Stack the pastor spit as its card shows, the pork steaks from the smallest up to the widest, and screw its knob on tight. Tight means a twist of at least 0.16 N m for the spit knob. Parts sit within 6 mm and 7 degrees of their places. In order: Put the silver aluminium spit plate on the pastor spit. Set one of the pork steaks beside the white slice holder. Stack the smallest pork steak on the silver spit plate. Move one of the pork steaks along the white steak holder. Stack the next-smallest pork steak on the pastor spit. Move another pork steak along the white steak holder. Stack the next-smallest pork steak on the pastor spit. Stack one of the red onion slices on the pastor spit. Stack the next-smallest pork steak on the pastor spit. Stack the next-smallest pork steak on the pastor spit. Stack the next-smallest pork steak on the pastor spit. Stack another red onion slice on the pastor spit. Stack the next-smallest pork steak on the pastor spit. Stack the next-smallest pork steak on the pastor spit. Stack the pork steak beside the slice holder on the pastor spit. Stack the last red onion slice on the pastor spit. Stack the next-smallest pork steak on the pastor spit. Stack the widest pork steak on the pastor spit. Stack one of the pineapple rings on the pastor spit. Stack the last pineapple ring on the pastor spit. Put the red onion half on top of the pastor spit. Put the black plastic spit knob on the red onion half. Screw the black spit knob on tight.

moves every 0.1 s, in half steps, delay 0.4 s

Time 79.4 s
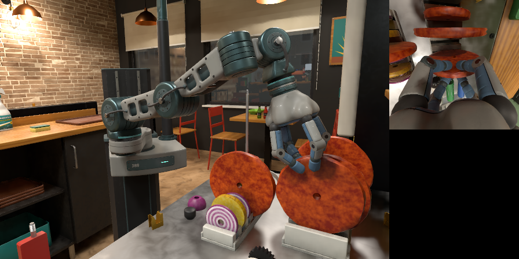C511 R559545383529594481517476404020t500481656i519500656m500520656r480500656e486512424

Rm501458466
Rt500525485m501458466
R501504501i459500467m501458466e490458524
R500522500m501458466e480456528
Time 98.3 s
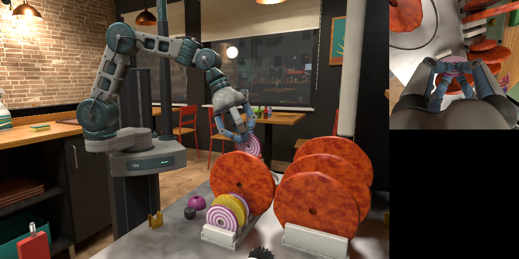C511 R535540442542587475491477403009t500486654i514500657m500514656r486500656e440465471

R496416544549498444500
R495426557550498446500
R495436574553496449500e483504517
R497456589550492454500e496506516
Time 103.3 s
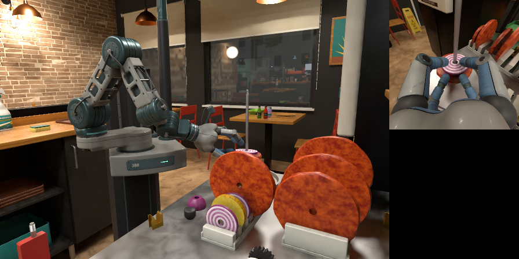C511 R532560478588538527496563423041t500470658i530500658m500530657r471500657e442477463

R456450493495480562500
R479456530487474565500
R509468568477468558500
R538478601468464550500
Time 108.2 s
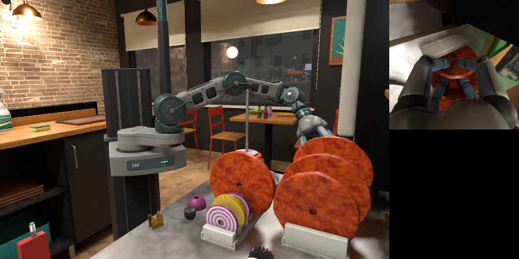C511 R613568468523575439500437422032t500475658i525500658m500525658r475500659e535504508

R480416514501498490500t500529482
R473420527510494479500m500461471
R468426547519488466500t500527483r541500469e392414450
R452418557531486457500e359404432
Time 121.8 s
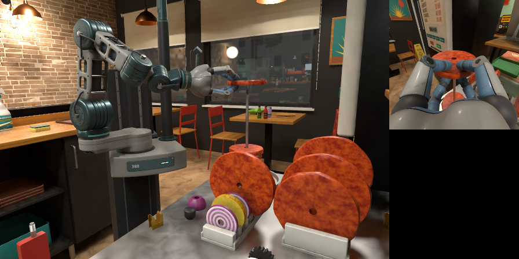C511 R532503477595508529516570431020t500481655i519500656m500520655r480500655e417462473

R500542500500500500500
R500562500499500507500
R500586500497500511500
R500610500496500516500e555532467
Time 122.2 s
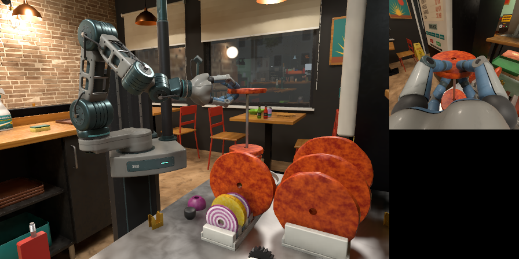C511 R532511477595508529516570430020t500481655i519500656m500520655r480500655e422463470

R501620501496500516500e562542465
R501614501496500516500
R500600500496500513500
R499576499497500509500
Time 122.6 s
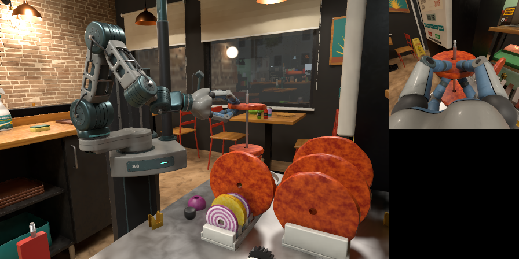C511 R533526477595514529512570429020t500481655i519500656m500520655r480500655e429466465

R497550500
R499524501t500525485i460499467r540499471
hold
hold
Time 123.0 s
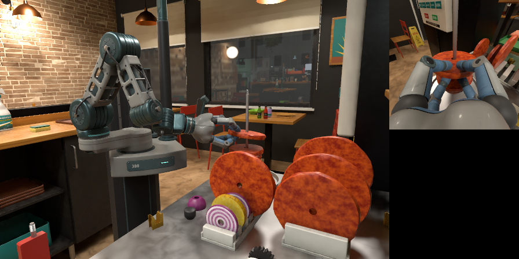C511 R533549477593524528505568427020t500481655i519500656m500520655r480500655e442475458

hold
R500500500t500513493i477499486m500479488r522499488
Rt500499500i500500501m500501500r499500500
Rt500498500i502500500m500502500r498500500
Rt500496500i504500500m500504500r496500500
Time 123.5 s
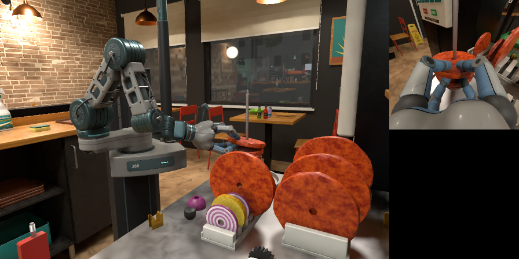C511 R533554477593525528504568427020t500481655i519500656m500520655r480500655e446479456

Ri504500499m500504500r496500500
Rt500498500
Rt500499500
hold
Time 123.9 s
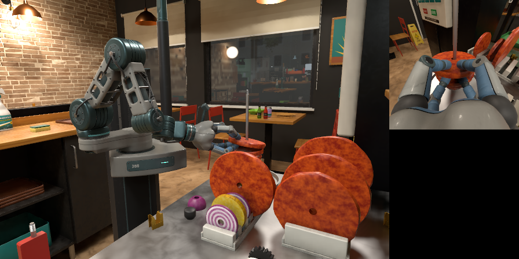C511 R533554478593525528504568427025t500478656i522500657m500522656r478500656e446479456

R491500497
R476502493r500500499
R465506490
R460510489m500499499r501500499
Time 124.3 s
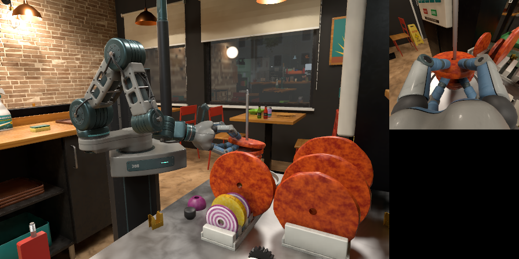C511 R533554477593525528504568427031t500476656i525500656m500526656r474500656e446479455

R460506483500500503500
R457496475499498504500i501500500
R478484459495494517500t500497501i503500501m500501501r498500501e449454512
R519476440489490537500t500496501i503500501m500503502r497500502e458428534
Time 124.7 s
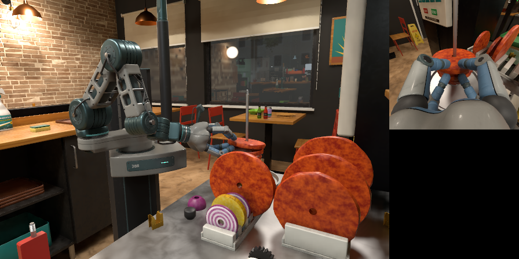C511 R528555476593525528504568427032t500475656i525500656m500526656r474500656e444480454

R559476429482490553500t500496501i503500501m500503502r497500502e482428541
R578482428474492558500t500497501m500503501r498500501
R586486441467492560500i502500501m500502501
R592488458462492558500
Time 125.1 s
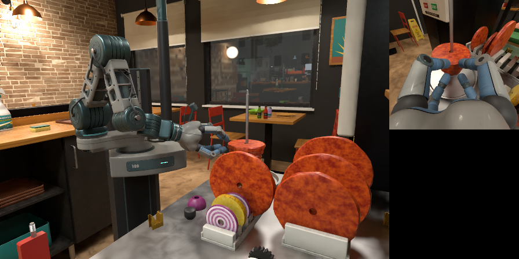C511 R522554469589533530500566425033t500474656i527500656m500526655r474500656e436477453

R594490472460490556500r499500500
R596492485457488553500
R596490493452486549500
R598486500448484544500
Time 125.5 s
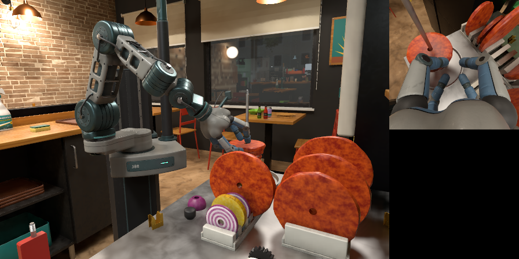C511 R537552456566571526484547413040t500470657i529500657m500529657r471500657e438467459

R593480505449484540500
R584478506452484532500
R575474506455486526500
R571468505455486520500
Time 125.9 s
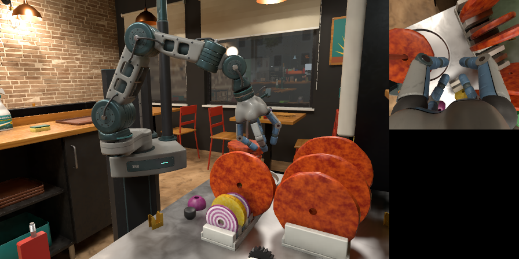C511 R555550452534594504482511402040t500470657i530500658m500530657r470500657e461468460

R574462502452484517500
R576456496446482515500
R565466494452484512500
R544494492468490507500
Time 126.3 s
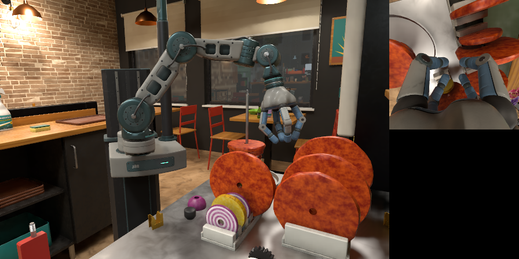C511 R571545451515596477494477403040t500470657i530500658m500530657r470500657e489474470

R524510487482496502500
hold
hold
hold
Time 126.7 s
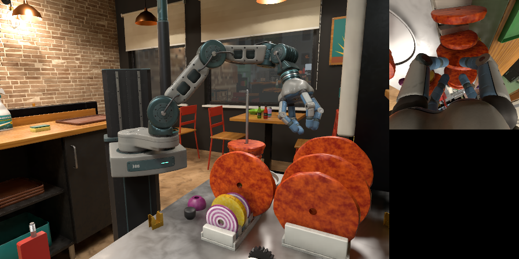C511 R586538450511586450508449414040t500470657i530500658m500530657r470500657e514478489

R500500500
R501504499
R507518496
R515534490
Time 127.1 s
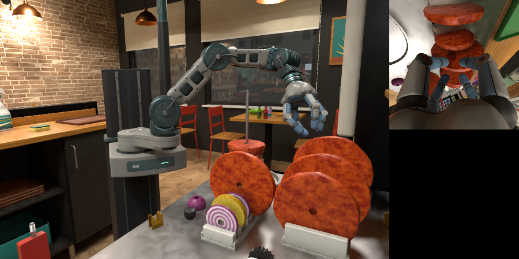C511 R588539448512583446508445417040t500470657i530500658m500530657r470500657e518480492

R521546487
R521550487
R518550487
R518548487
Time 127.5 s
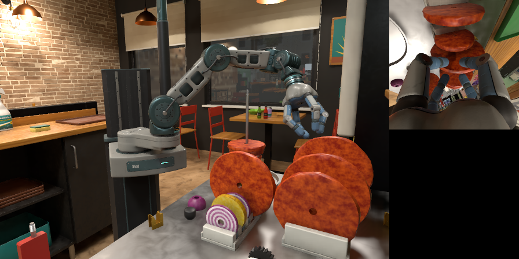C511 R588541448512583446508445417040t500470657i530500658m500530657r470500657e518481492

R518548487
R518544490
R515538490
R511528491
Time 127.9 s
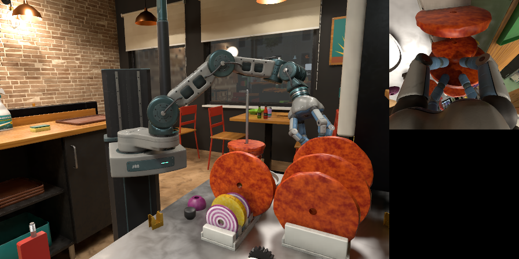C511 R593552445511583446508445417040t500470657i530500658m500530657r470500657e522486490

R507516496
hold
hold
hold
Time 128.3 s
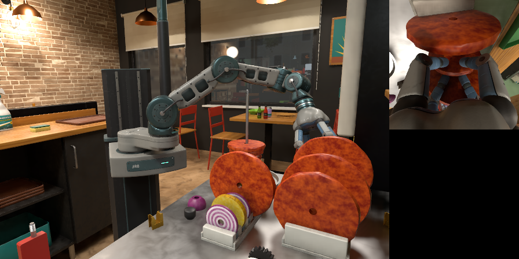C511 R596561443511583446508445417040t500470657i530500658m500530657r470500657e525491488

hold
Rt500504500i495500500m500495500r504500500
hold
Rt500504500i495500500m500495500r504500500
Rt500504500i495500500m500495500r504500500
Rt500504500i499500500m500499500r504500500
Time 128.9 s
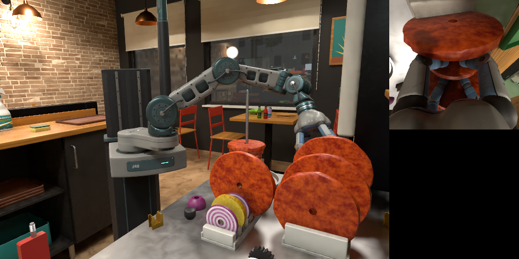C511 R597562442512583446508445417040t500470657i530500658m500530657r470500657e526493488

Rt500501500i498500499m500498499r501500500
Rt500511494i480500490m500480490r518500491
R499500499t500522487i464500477m500464477r534500478
Rt500529481i456500467m500456467r543500468
Rt500527483i457500468m500458468r541500470
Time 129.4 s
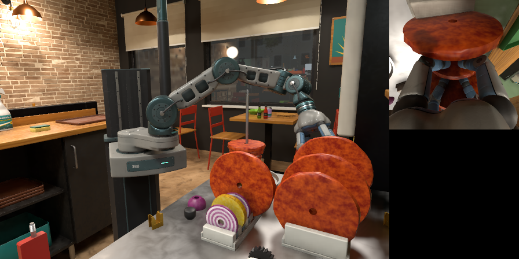C511 R597562442512583446508445417031t500476658i525500658m500526658r474500658e526492488

Rm500458469
hold
R494484497
R490460499
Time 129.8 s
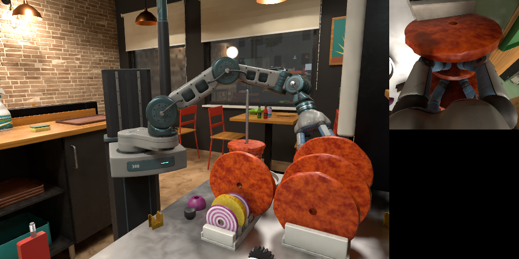C511 R597562443513584447509446417024t500479655i522500657m500522656r478500656e526492488

R487434502
R484416504499502499500
R482408507511502489500
R475408512528502471500e409446447
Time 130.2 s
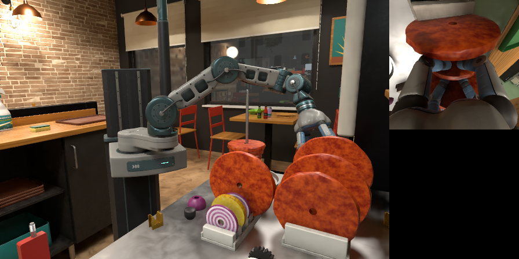C511 R597561443513584448510446416024t500479655i522500657m500521656r478500656e525492487

R466410514541504459500
R453410513548506454500
R444404515550508454500
R434404513550510454500t500524486m500461470r538500472
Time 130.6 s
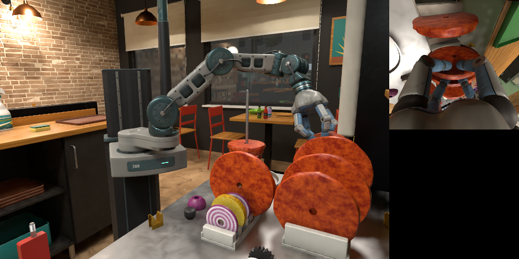C511 R595544445518586453506452413021t500480654i520500656m500520656r480500655e520484487

R424404515550510451500
R415408518549510450500
R407414521548510449500
R400420525546510447500
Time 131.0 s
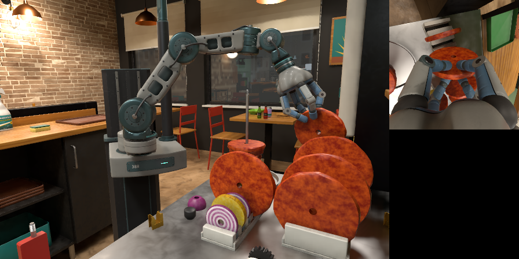C511 R586526448544588480490483402021t500480654i520500656m500520656r480500655e491474470

R393430535546506447500
R386440545546504447500
R385458555545500446500
R383478565543494447500
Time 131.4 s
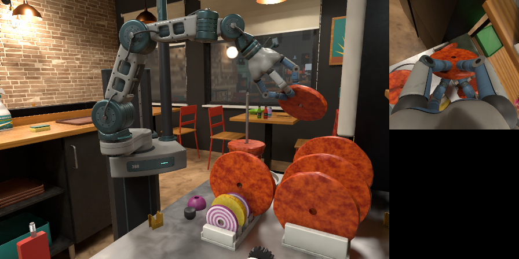C511 R569508452571570501482520404020t500480654i520500656m500519655r480500655e456466463

R392500573539490454500
R409518573535486461500m501462472r536500473
R441526560525488471500
R481526537514492483500
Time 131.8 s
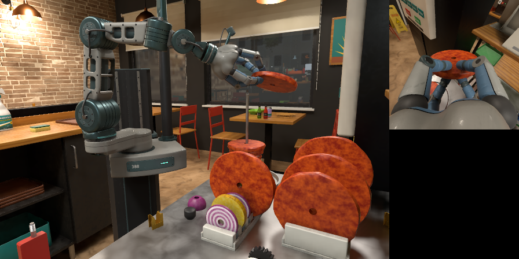C511 R547498462592536516493554416020t500480654i520500656m500519655r481500655e424461469

R503518520
R506510508
R500502503501498499500
hold
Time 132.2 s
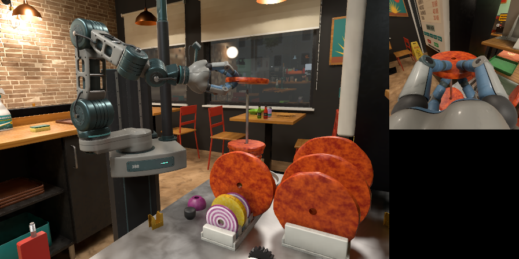C511 R530501475596509527513570430020t500480654i520500656m500519655r481500654e413461475

hold
R500498500501500499500
hold
R500506500t500523486i459500468m501462472r536500474
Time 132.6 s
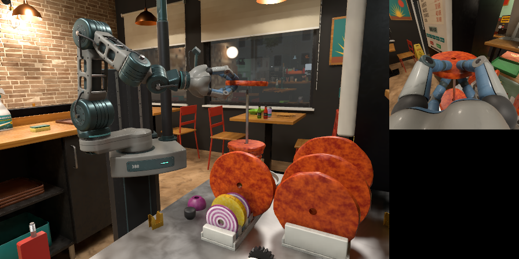C511 R531503477595508529516570431020t500480654i520500656m500519655r481500654e416461473

R503520500499500499500m501462472
R503532500m501462472
R500534500m501462472
R499532501m502462472
R500534500m502462472
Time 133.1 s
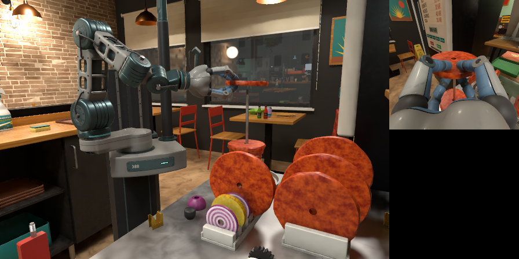C511 R531503477595507529516571431020t500480654i520500656m500519655r481500654e417461473

R500546500500500500500m502462472
R500568500499500504500m502462472
R500590500497500509500m502462472e551528468
R503606500497500511500m502462472
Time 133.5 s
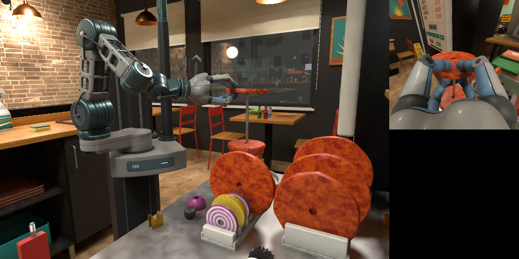C511 R531510477595507529516570430020t500480654i520500656m500519655r481500654e422462469

R499610501497500511500i459500467m502462472
R500600500497500511500m502462472
R500578500m502462472
R499554501m502462472
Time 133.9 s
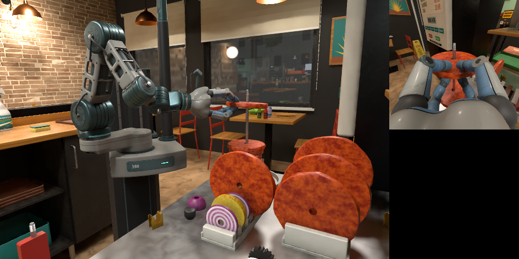C511 R532524477595511529513570430020t500480654i520500656m500519655r481500654e431466464

R499534501500500500500m502462472
Rm502462472
Rm502462472
Rm502462472
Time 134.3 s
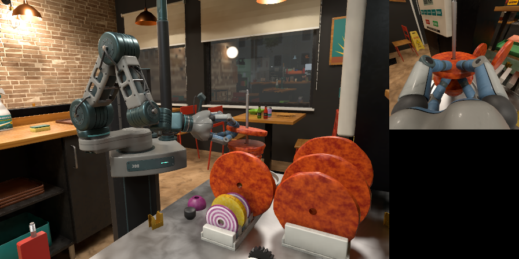C511 R532545477594519529508569428020t500480654i520500656m500519655r481500654e443476456

Rm502462472
Rm502462472r536499474
Rm502462472r536499474
Rm502462472r536499474
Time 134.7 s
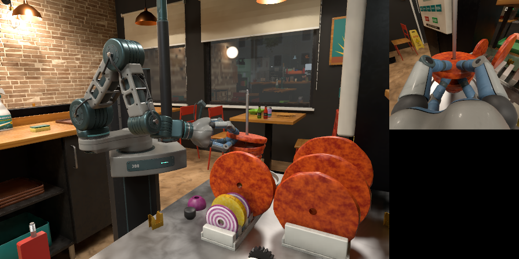C511 R532550477594519528508569428020t500480654i520500656m500519655r481500654e446480454

Rm502462472r536499474
Rm502462472r536499474
Ri459499466m502462472r536499474
Ri459499466m502462472r536499474
Ri459499466m502462472
R499498501500500500500t500518491i467499477m502470481r528499483
Rt500506497i488500494m501489495r510500495
Rt500499500i501500500m500501500r499500500
R499500499t500497500i503500500m500503500r497500500
Rt500497500i503500500m500503500r497500500
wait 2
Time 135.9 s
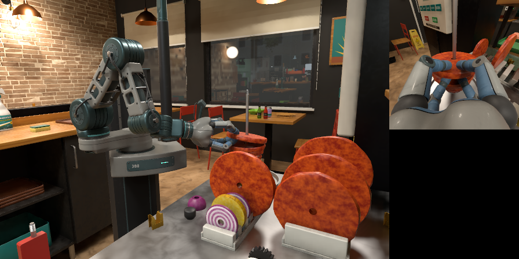C511 R532549477594519528507569428021t500480655i520500656m500519655r480500655e445479454

Ri500500499
R497500500m500500499
R484502496r500500499
R472504492
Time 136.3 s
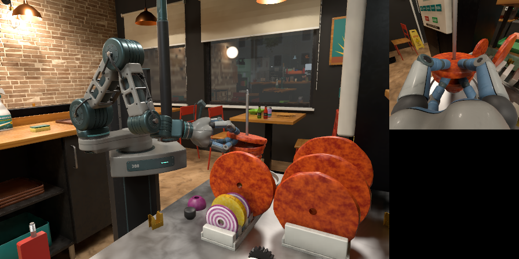C511 R532549477594519528508569428029t500476655i524500656m500523656r476500655e445480454

R465508488t500501499
R463510489e467514496
R456508488e455510503
R446500481499498501500r501500500e445504499
R439492454492498503500t500497502i504500501m500503501r498500502e435488489
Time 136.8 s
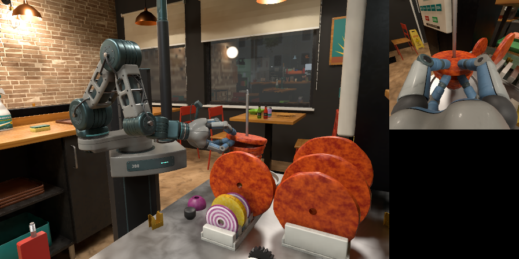C511 R528550476594519528508569428030t500476655i524500656m500524655r476500655e444480453

R437492427484496504500t500495502i505500501m500504502r496500502e422480494
R438490403473494510500t500495502m500505502r495500502e421470498
R441494389465492519500t500496502i503500501r496500502
R451500379459490527500
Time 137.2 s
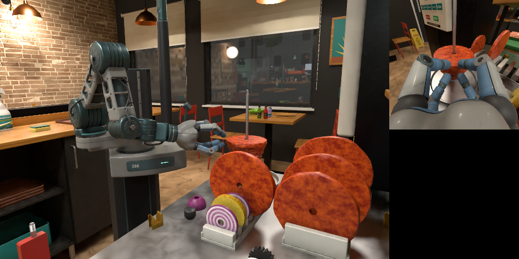C511 R518551472594520528508568427028t500477654i524500656m500524655r476500654e435482453

R461506375455490537500m500502501
R473508379452490543500r499500500
R485510384451490544500
R493512390452488546500
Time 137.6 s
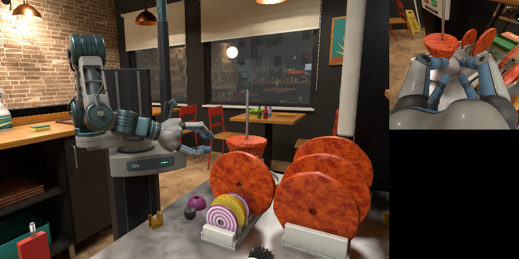C511 R505550451590533527506552415039t500471657i529500657m500528657r471500657e419476452

R500510394452488549500
R510510398454488550500
R519510404455486549500
R529512405461484546500
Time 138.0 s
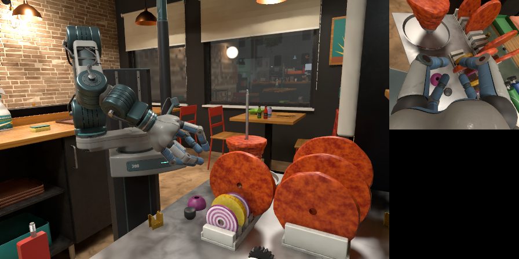C511 R499553427574565517503522403041t500470658i529500657m500530657r470500657e416470455

R534516411468484539500
R532526439479490524500e556524471
R521532470489496511500
R510520490
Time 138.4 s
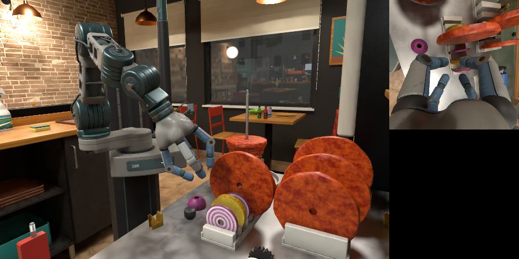C511 R501556406547588499511493401041t500470658i529500657m500530657r470500657e424468453

hold
R503502500
hold
R500500500
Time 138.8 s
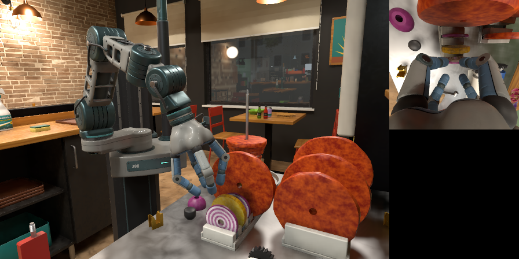C511 R505561395534594491520483403041t500470658i529500657m500530657r470500657e436472447

hold
hold
R503500500
hold
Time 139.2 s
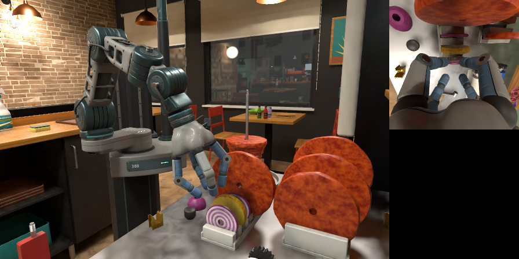C511 R506562394534593490520483403041t500470658i529500657m500530657r470500657e436473447

hold
hold
R504520496t500505500i496500500m500495500r505500500
R511538491
R515548490t500505500i496500500m500495500
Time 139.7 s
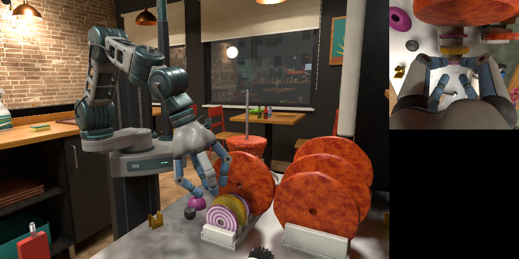C511 R506562394534593490520483403041t500470658i529500657m500530657r470500657e437473447

R514544491t500505500i496500500m500495500r505500500
R511538494i496500500
R510530493t500508497i490500496m500489496r511500496
R506516497t500501500i498500500m500499500r502500500
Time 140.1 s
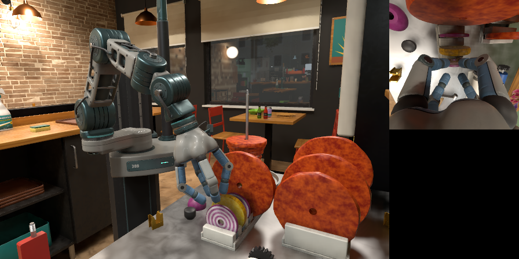C511 R508567393534594490520483403033t500475658i526500657m500526658r474500657e438474445

hold
Rt500497501i503500502r497500502
R500500500
hold
